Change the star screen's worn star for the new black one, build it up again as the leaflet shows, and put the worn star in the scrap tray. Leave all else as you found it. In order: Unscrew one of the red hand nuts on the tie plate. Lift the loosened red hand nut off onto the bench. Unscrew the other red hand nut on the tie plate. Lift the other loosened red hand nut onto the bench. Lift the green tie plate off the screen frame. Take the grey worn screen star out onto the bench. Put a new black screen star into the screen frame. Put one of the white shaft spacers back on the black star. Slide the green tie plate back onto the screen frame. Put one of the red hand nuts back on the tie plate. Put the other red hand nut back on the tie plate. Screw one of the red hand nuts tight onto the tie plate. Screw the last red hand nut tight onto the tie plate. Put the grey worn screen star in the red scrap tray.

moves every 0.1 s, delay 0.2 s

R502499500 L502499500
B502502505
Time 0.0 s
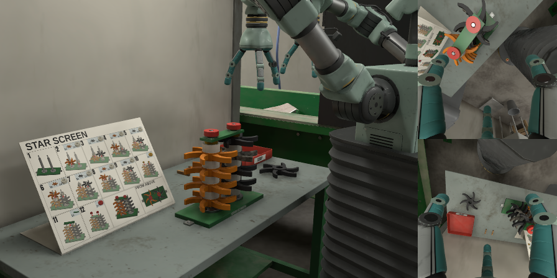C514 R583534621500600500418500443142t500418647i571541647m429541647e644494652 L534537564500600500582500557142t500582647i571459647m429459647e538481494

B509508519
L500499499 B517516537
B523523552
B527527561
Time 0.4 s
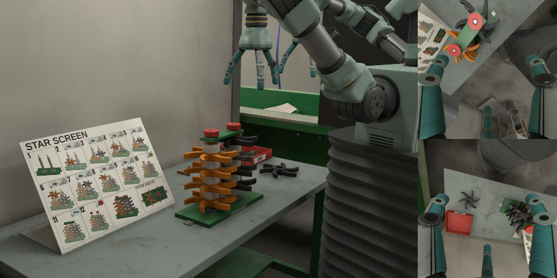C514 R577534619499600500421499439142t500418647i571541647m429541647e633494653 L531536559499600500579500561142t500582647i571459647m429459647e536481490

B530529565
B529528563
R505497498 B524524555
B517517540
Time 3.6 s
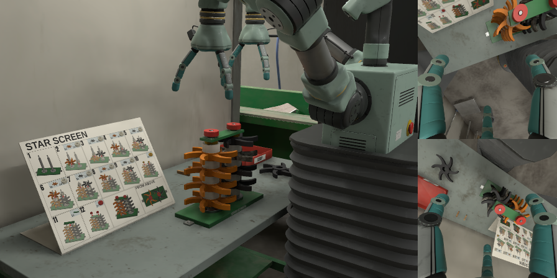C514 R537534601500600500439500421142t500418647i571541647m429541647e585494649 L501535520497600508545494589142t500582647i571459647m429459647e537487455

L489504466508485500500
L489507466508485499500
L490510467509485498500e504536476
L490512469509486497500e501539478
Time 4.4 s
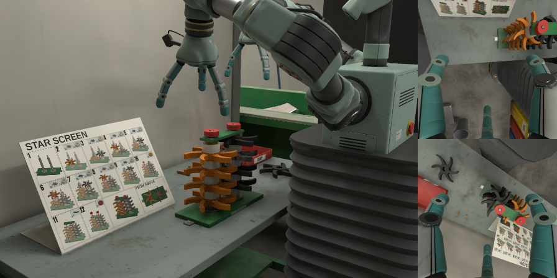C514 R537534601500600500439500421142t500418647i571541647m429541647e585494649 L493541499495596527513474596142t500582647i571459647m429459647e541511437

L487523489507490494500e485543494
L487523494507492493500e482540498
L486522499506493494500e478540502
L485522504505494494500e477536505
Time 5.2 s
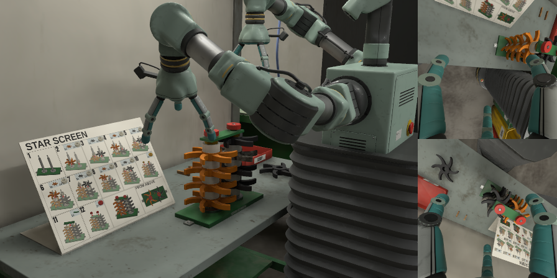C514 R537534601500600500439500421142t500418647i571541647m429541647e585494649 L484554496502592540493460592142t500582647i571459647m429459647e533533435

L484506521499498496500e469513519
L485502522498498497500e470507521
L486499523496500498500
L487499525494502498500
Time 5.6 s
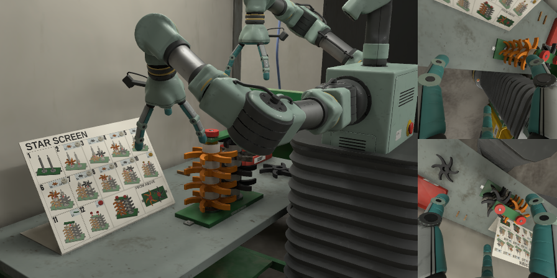C514 R537534601500600500439500421142t500418647i571541647m429541647e585494649 L478558502506591541488460591142t500582647i571459647m429459647e524539440

Re498500498 L489498528492504499500e469493528
L490497529491505500500e472486529
L491494528489506501500e474479529
L492490526488506502500e475475530
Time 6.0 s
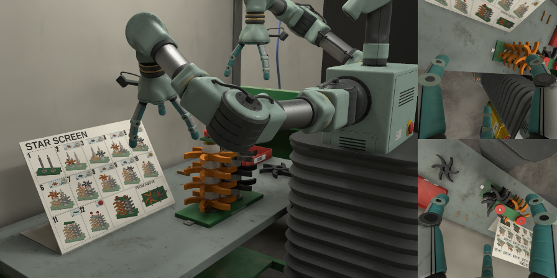C514 R537534601500600500439500421142t500418647i571541647m429541647e585494649 L474558509509593535489466593142t500582647i571459647m429459647e515540448

L493487522487505503500e478474529
L494485517488503503500e483473526
L495484514489502503500e487473523
L496483510489501504500e490472521
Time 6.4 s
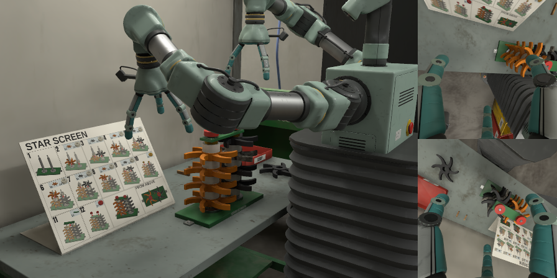C514 R537534601500600500439500421142t500418647i571541647m429541647e585494649 L471556517509597521495479598142t500582647i571459647m429459647e506532458

L497483508490501504500e493474518
L498483506490500504500
L498484504491500504500
L498485502493499504500
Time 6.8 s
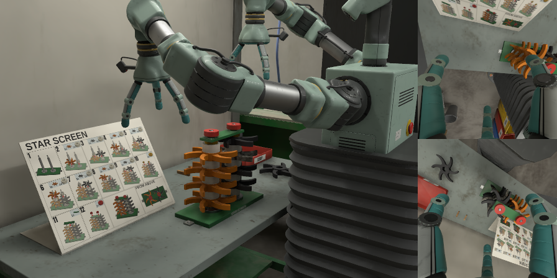C514 R537534601500600500439500421142t500418647i571541647m429541647e585494649 L469551520505599510497490599142t500582647i571459647m429459647e504524464

L499486501494499503500
L499488500495499503500
L500490500496499502500
L501493500
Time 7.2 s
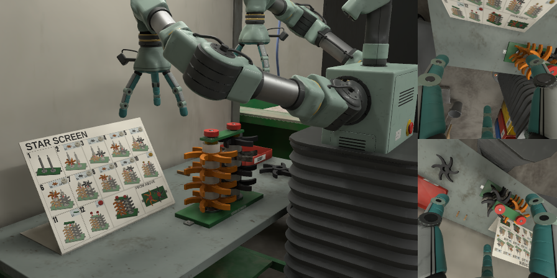C514 R537534601500600500439500421142t500418647i571541647m429541647e585494649 L468547520502600503496497600142t500582647i571459647m429459647e504520466

L502495500498500501500
hold
hold
hold
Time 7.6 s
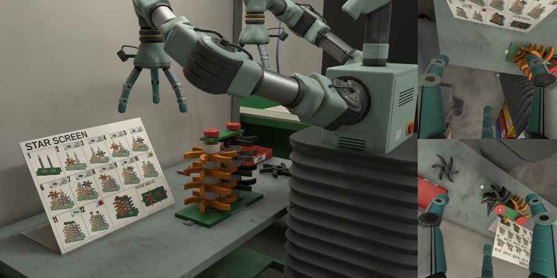C514 R537534601500600500439500421142t500418647i571541647m429541647e585494649 L468546520500600500496500600142t500582647i571459647m429459647e504517468

hold
hold
L502498501
L503497501
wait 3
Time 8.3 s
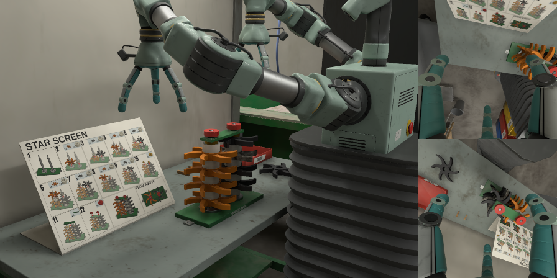C514 R537534601500600500439500421142t500418647i571541647m429541647e585494649 L468545520500600500496500600142t500582647i571459647m429459647e504517468

R505509508500498500500t500502500i498499500m502499500 L509502509500511500500t500497500i498501500m502501500e501495502
R508520516500495500500t500509500i492496500m508496500 L516506519500524500500t500497501i496503502m504503502e499494505
R513534527500492500500t500512500i490494500m510494500 L526511533500541500500t500489504i485508505m515508505
R516543535500490500500t500511500i491495500m509495500 L533514542500553500500t500494500i495503500m505503500
R518549539500489500500t500508499i491495499m509495499 L537517548500561500500t500491499i493504498m507504498
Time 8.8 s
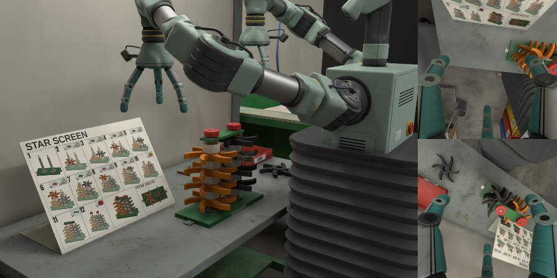C514 R537537602500600500440500420141t500421647i568539647m432539647e585496651 L470546522500600500505500600142t500580647i569460647m431460647e504515468

R518550539500488500500t500506500i491495500m509495500 L539518550501565500500i497502497m503502497
R517544533500489500500t500505500i491494500m509494500 L539519550501566499500t500494499i494503498m506503498
R514535526500491500500t500506500i490494500m510494500 L539519550501567499500t500493499i491505499m509505499
R510522516t500507500i490494500m510494500 L540519550500567499500t500492500i490506500m510506500
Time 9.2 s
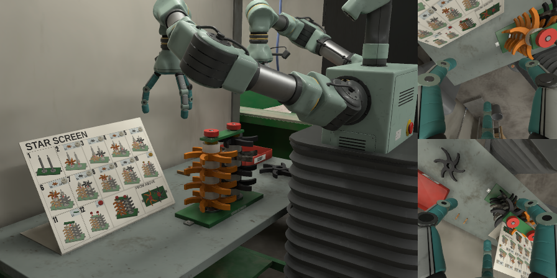C514 R542551614500600500450500414114t500434647i556532647m444532647e590505663 L480551536499600499561501579122t500570647i559466647m441466647e502515473

R506511509t500508500i490495500m510495500 L540519550500567499500t500492500i490506500m510506500
Rt500508500i490494500m510494500 L540519550501565500500t500493500i489506500m511506500
Rt500508500i490494500m510494500 L538519547501562499500t500493500i490506500m510506500
Rt500508500i491495500m509495500 L531520539501550499500t500493500i490506500m510506500
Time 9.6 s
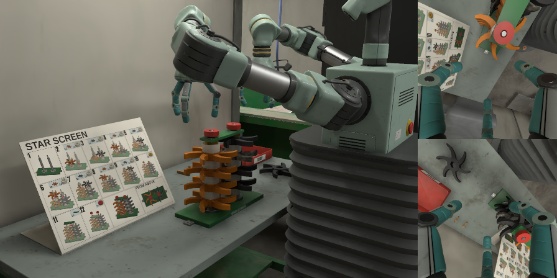C514 R545560620500600500457500410088t500443647i543525647m457525647e594512670 L493558553500600499600500509097t500560647i548473647m452472647e496513487

Rt500508500i495498500m505498500 L523520528501536499500t500492500i490506500m510506500
Rt500511500i497498500m503498500 L514515516501521500500t500492500i496502500m504503500
Rt500502500i496498499m504498499 Lt500491500i496502500m504503500
Rt500508498i487492496m513492496 Lt500489500
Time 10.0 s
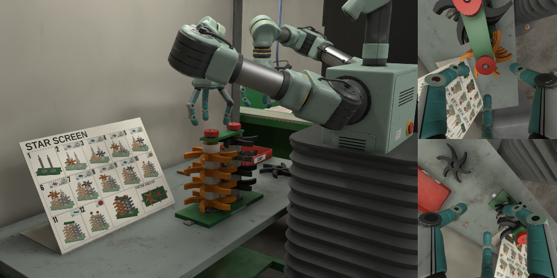C514 R546561621500600500457500410068t500453647i534520647m466520647e594512670 L503565565500600500590500457073t500551647i536479647m464479647e493513496

Rt500505500i500499500m500499500 Lt500495499i491505498m509505498
Rt500510498i492495498m508495498 Lt500498500i498501500m501500500
Rt500502501i506504502m494504502 Lt500495499i495503499m505502499
Ri505503501m495503501 Lt500497500i503498501m497498501
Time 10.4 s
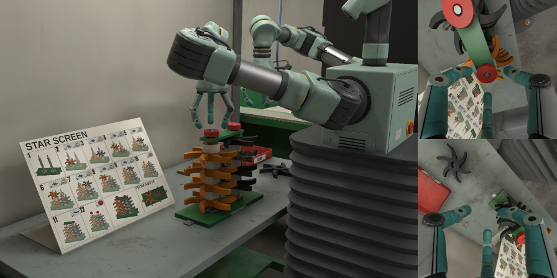C514 R546560620500600500457500410051t500460646i526515645m474515645e594512670 L504567566500600500588500452062t500541647i533481646m467482646e493514497

hold
R502498500
R503498500
hold
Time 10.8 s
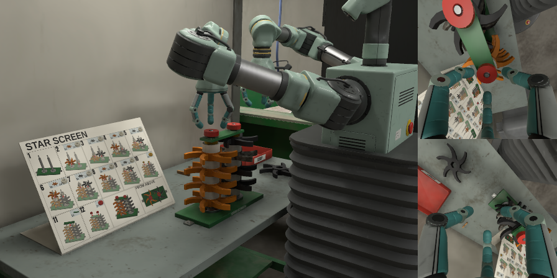C514 R546561621500600500457500410059t500462647i532518646m468518646e594512670 L504567566500600500588500452059t500538646i532481647m468481647e493514497

hold
hold
L502502501500518500500
L502507501500534500500t500497500i498502500m502501500
L502513502500542500500t500495499i493504498m507504498
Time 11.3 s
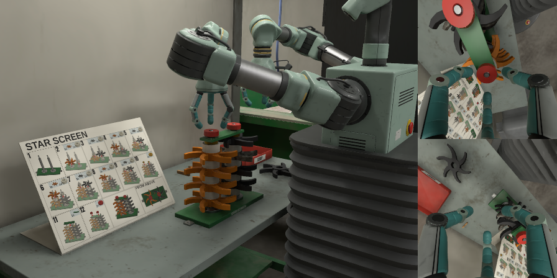C514 R546560620500600500457500410059t500462647i533519647m467519646e594512670 L504567566500600500588500452060t500538646i533481647m467481647e493514497

L502517501499537500500t500498500i497502500m503502500
L502515501500525500500t500491500i492505500m509505500
L502511501t500490501i491505501m509505501
Lt500489500
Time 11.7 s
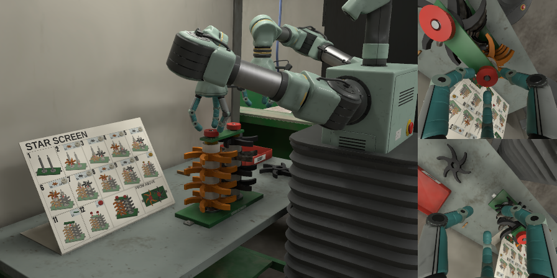C514 R546560621500600500457500410059t500462647i533519647m467519646e594512670 L504570567500600500565500424051t500534646i529484646m471484646e493515497

L501502500500497500500t500495498i492504497m508504497
L501501500500475500500t500488494i484510491m517510491
L501501501500451500500t500480490i475515485m526516484
R501499501 L501499501500431500500
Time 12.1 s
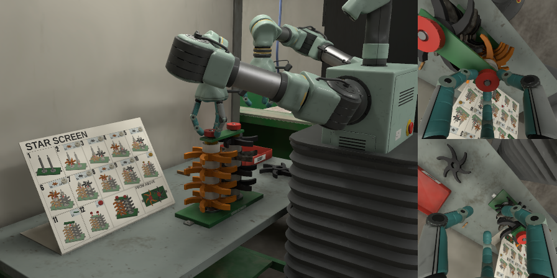C514 R546560620500600500457500410059t500462647i533519647m467519646e594512670 L504573567500600500558500418039t500528647i523486647m477486647e492516497

L502499500500421500500i475511486m523516486
L502499500500417500500i475511487
L502498501500417500500m522517487
L502499501500417500500
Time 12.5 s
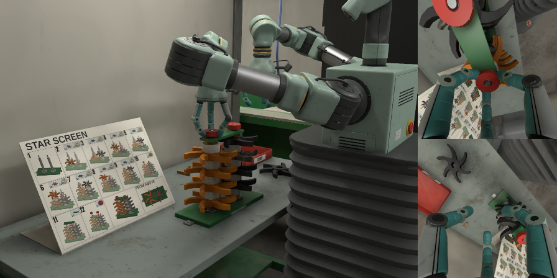C514 R546560621501600500457500410059t500462647i533519647m467519646e594512670 L504573567500600500593500464036t500527646i523489646m479486646e492518498

L502499501500417500500
L502499501500416500500
L502499501500416500500
L502498501500416500500i475511487m523518486
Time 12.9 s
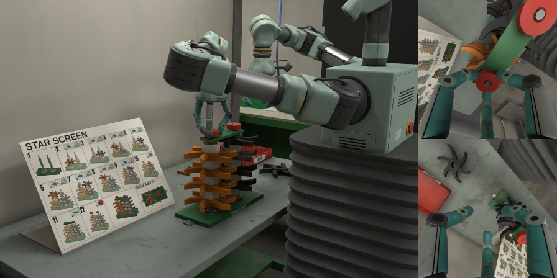C514 R546560621501600500457500410059t500462647i533519647m467519646e594512670 L504573567500600500587500550036t500527645i522488645m478486646e491521498

L502498501500417500500
L502498501500417500500
L502499501500417500500
L502499501500417500500
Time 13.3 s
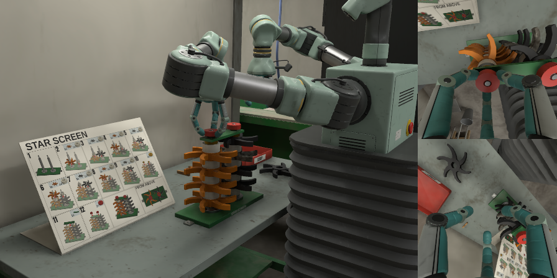C514 R546560621500600500457500410059t500462647i533519647m467519646e594512670 L504573567500600500514500599036t500527645i522488645m478486646e490525499

L502499501500416500500
L502499501500416500500
L502499501499416500500
L501498501499417500500m522519486
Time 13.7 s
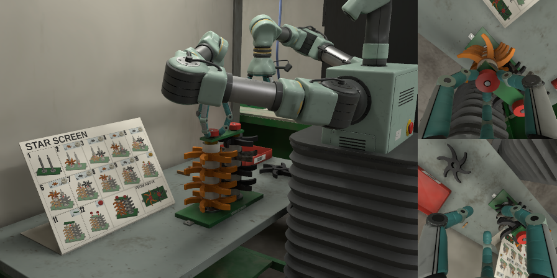C514 R546560621500600500457500410059t500462647i533519647m467519646e594512670 L504573567500600500424500565036t500527645i522488645m478486646e488530500

L501499501500417500500
L501499501500417500500
L501499501500417500500
L501499501500417500500
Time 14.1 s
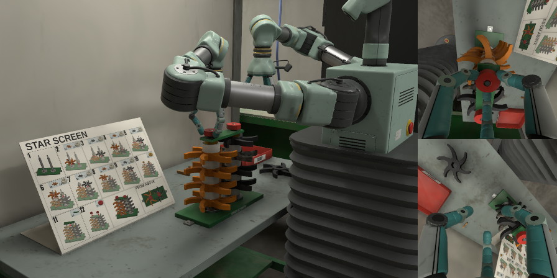C514 R546560621500600500457500410059t500462647i533519647m467519646e594512670 L504573567500600500402500481036t500527645i522488645m478486646e488534502

L501499501500416500500
L501499501500416500500
L501499501500420500500
L501499501500442500500
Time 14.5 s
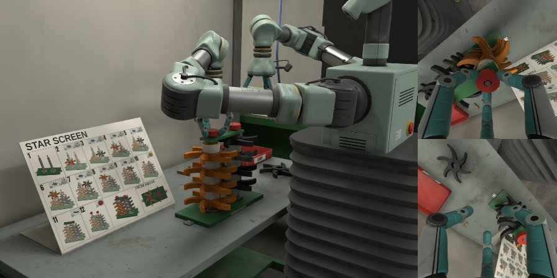C514 R546560621500600500457500410059t500462647i533519647m467519646e594512670 L504573567500600500444500417036t500527645i522488645m478487646e487538503

L501499500500466500500
L501499500
hold
hold
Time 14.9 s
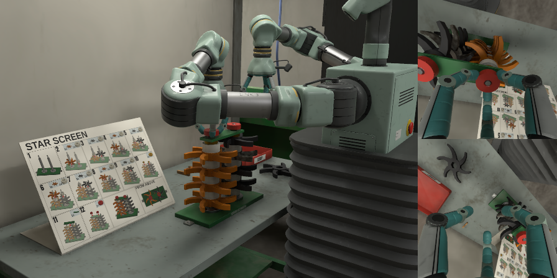C514 R546560621500600500457500410059t500462647i533519647m467519646e594512670 L504573567500600500511500401036t500527645i522488645m477487646e487542505

hold
L501499500500503500500t500485494i481508491m518514490
L501499499500510500500t500495499i493503498m506505498
L501499499500531500500t500501500i501500500m499500500
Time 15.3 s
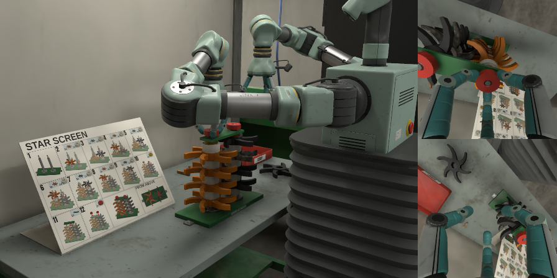C514 R546560621500600500457500410059t500462647i533519647m467519646e594512670 L504573567500600500515500401036t500527645i522488645m477487646e487542505

L501499499500553500500t500502500i502499500m499499500
L501499499500571500500t500503500i503499500m498498500
L501499500500579500500t500504500i503499500m497498500
L501498500500582500500t500504500i506498500m495497500
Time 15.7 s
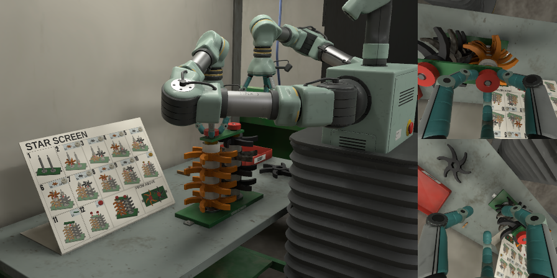C514 R546560621500600500457500410059t500462647i533519647m467519646e594512670 L504573567500600500490500401041t500529646i523486646m475486646e487540504

L502498500500583500500
L502499500500583500500t500502500m497498500
L502499500500583500500
L502499500500583500500
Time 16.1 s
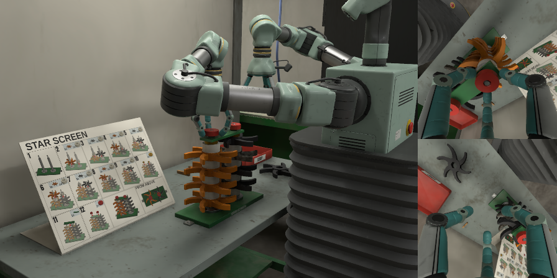C514 R546560621500600500457500410059t500462647i533519647m467519646e594512670 L504573567500600500412500453051t500534646i529484646m471483646e488533501

L502498500500583500500
L502498500501583500500
L502498500501583500500
L501499500500583500500
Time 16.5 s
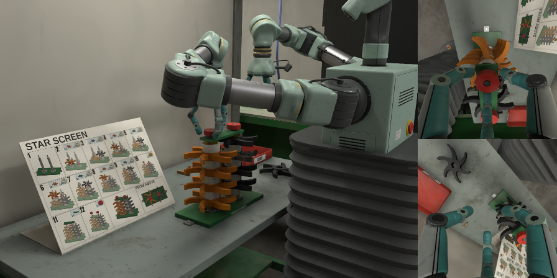C514 R546560621500600500457500410059t500462647i533519647m467519646e594512670 L504573567500600500404500529053t500534646i530483646m470483646e488529500

L501498500500583500500
L501498500500583500500
L501498500500583500500
L502499500500583500500
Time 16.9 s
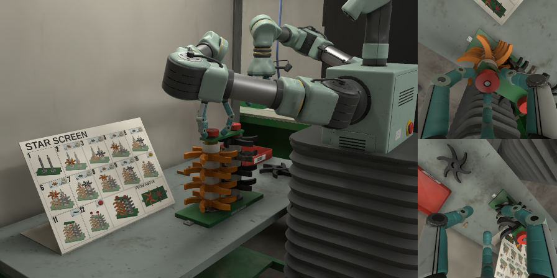C514 R546560621500600500457500410059t500462647i533519647m467519646e594512670 L504573567500600500474500596053t500535646i530483646m470483646e490524499

L502499500500583500500
L502499500501583500500
L502498500501583500500
L502499500500583500500
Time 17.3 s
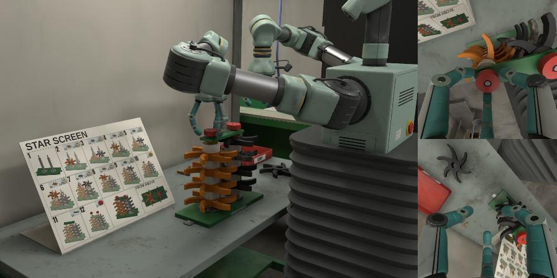C514 R546560621500600500457500410059t500462647i533519647m467519646e594512670 L504573566500600500559500581053t500535646i530483646m470483646e491520498

L501498500500579500500t500497500i497501500m503502500
L501499500500555500500t500489500i490505500m510506500
L501498500500524500500
L501498500500484500500t500499500i498501500m502501500
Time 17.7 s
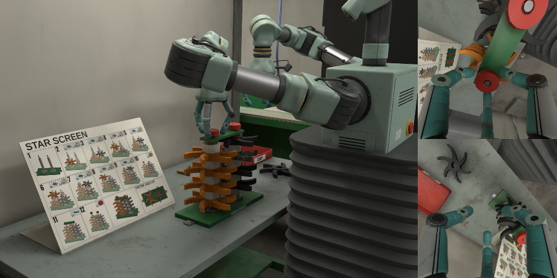C514 R546560621500600500457500410059t500462647i533519647m467519646e594512670 L504573566500600500600500507051t500533646i529483646m471483646e492518498

L501498500500452500500t500493497i490506495m510506495
L501499500500431500500t500485493i480511489m520512489
L501499500500421500500t500479491i474514486m525515486
L502498500500418500500
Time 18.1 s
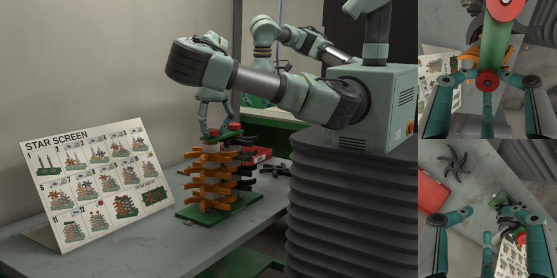C514 R546560621500600500457500410059t500462647i533519647m467519646e594512670 L504573566500600500599500512040t500528646i525486646m477486646e491518498

L502498501500417501500m523514487
L502498501500417500500
L501498501500417500500
L501498500500417500500
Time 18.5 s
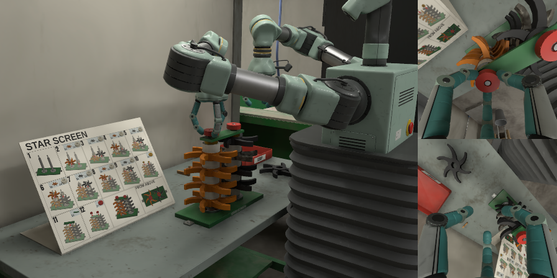C514 R546560621500600500457500410059t500462647i533519647m467519646e594512670 L504573566500600500546500589037t500527646i523487645m478487645e490522498

L501498500499416500500
L501498500499416500500
L501498500499416500500
L501498500500417500500
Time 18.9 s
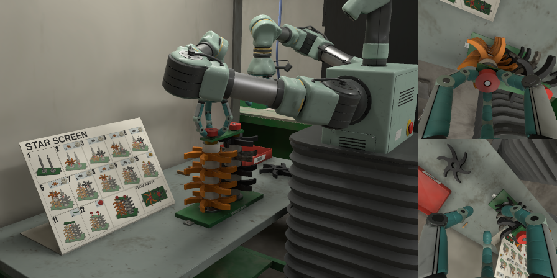C514 R546560621500600500457500410059t500462647i533519647m467519646e594512670 L504573566500600500470500595036t500526646i523487645m478487645e490525499

L501498500500417500500
L501498500500417500500
L501498500499416500500
L501498500499416500500i477515487m522515487
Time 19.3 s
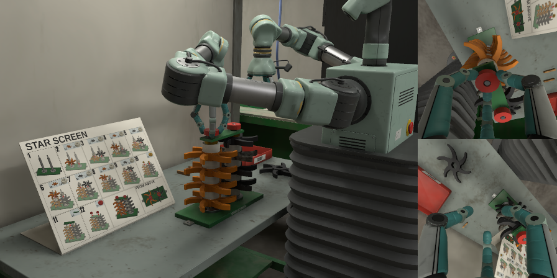C514 R546560621500600500457500410059t500462647i533519647m467519646e594512670 L504573567500600500407500536036t500526645i523486645m478487645e489529500

L501498500500416500500
L502498500500417500500
L502498500500417500500
L502498500500417500500
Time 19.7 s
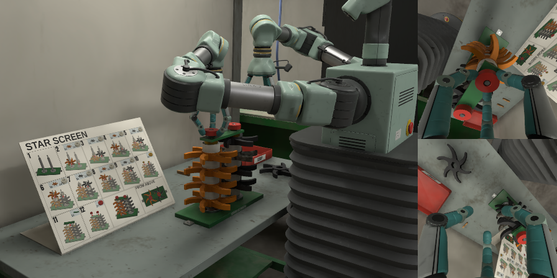C514 R546560621500600500457500410059t500462647i533519647m467519646e594512670 L504573567500600500420500440036t500526646i523487645m478487645e487535502

L502498500500421500500
L502498500500442500500
L502498500500466500500
hold
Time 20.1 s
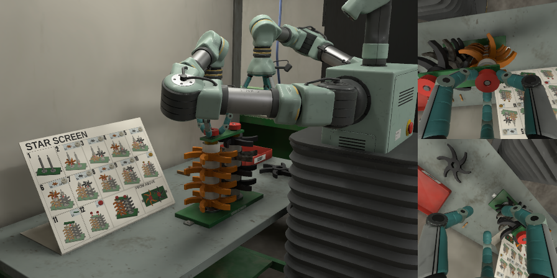C514 R546560621501600500457500410059t500462647i533519647m467519646e594512670 L504573567500600500485500401036t500526646i523487645m478487645e487538504

hold
hold
hold
L502498500500503500500t500485494i482512492m517512492
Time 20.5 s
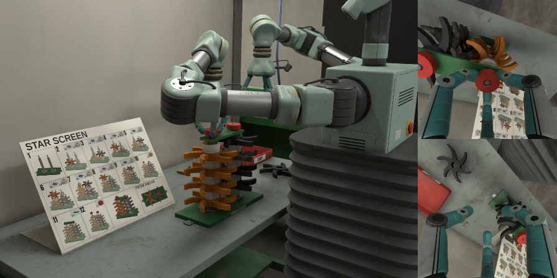C514 R546560621501600500457500410059t500462647i533519647m467519646e594512670 L504573567500600500515500401036t500526646i523487645m478487645e487540504

L502498500500510500500t500495498i494504498m506504498
L502498500500531500500t500501500i501500500m499500500
L502499500500553500500t500502500i502499500m499499500
L502499500500570500500t500503500i503499500m498498500
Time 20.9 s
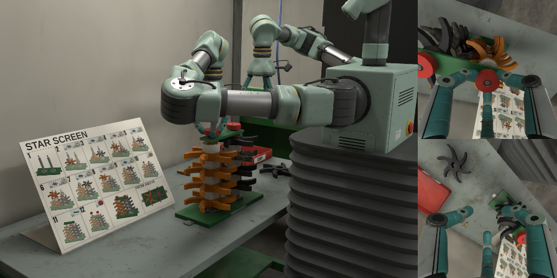C514 R546560621500600500457500410059t500462647i533519647m467519646e594512670 L504573567500600500509500400038t500527646i524486646m477487646e487539504

L502499500500579500500t500504500i503499500m498497500
L502498500500582500500t500505500i504498500m495496500
L502498500500583500500
L501499500500583500500t500503501i503498501
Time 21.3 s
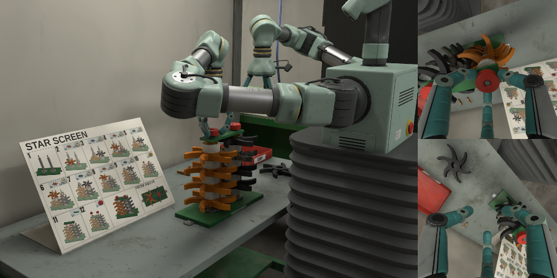C514 R546560621500600500457500410059t500462647i533519647m467519646e594512670 L504573567500600500451500413044t500530646i526485646m475485646e487536503

L501499500500583500500
L501499500500583500500
L502498500500583500500
L502498500500583500500
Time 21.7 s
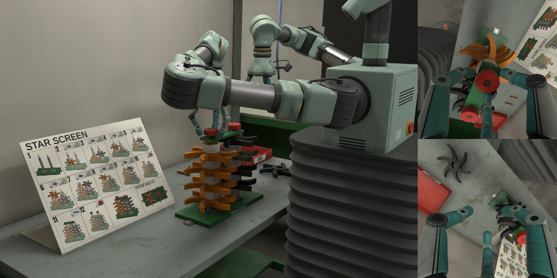C514 R546560621500600500457500410059t500462647i533519647m467519646e594512670 L504573567500600500400500496054t500535647i530483647m470482646e488529500

L502498500500583500500
L501498500500583500500
L501498500500583500500
L501498500500583500500
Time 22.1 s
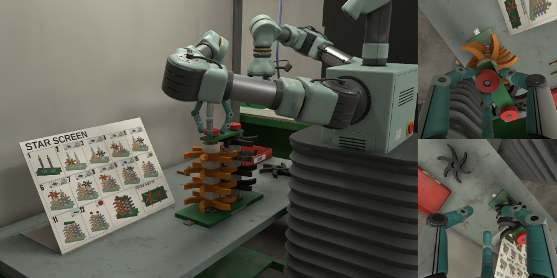C514 R546560621501600500457500410059t500462647i533519647m467519646e594512670 L504573567500600500434500575054t500535647i530482647m470482646e489525499

L502499500500583500500
L502499500500583500500
L502499500500584500500
L502498500500584500500
